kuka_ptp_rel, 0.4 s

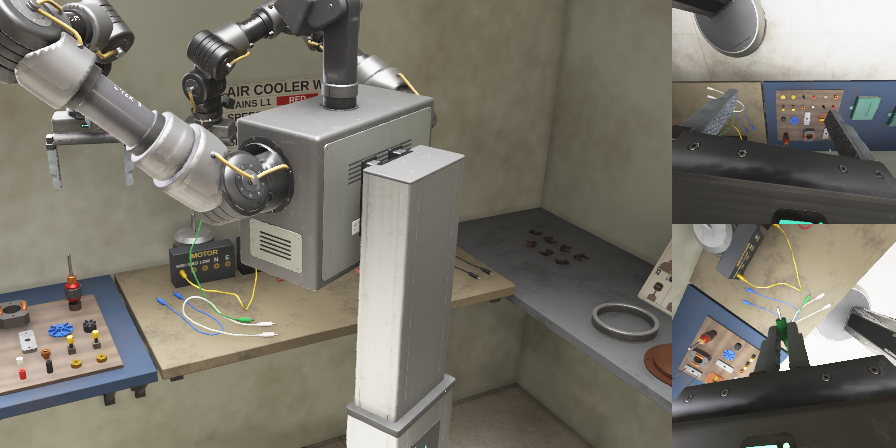R joints 124 8 -115 107 -70 24 70, 489 -110 390, 7 -14 -99, -91 -41 0, 11. L joints 154 45 -121 134 -73 43 133, 358 303 505, 0 0 -100, 64 77 0, 110. Torso joints 863. Base. Camera -737 1063 969, 55 -74 -39, -80 -60 2

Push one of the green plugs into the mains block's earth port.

R: PTP_REL {A1 8.12, A2 0.93, A3 1.85, A4 1.52, A5 -0.79, A6 2.76, A7 -22.70}
R: GRIP(6.9)
L: PTP_REL {A1 0.03, A2 0.09, A3 -0.03, A4 0.03, A5 -0.04, A6 -0.01, A7 -0.07}
